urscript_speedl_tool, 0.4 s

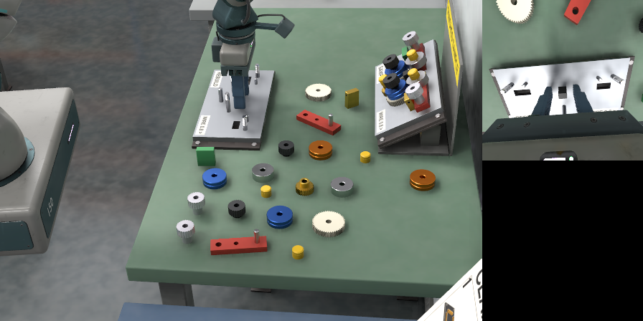R -51 759 1214, -1 100 0, -14 0 -99, 37. Base. Camera 790, -4 60 80, 100 7 0

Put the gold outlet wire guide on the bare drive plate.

speedl(in_tool([0.003, 0.001, -0.058, 0.00, 0.00, 0.02]), a=5)
rq_move(169)
set_base([0.000, 0.000, 0.000])
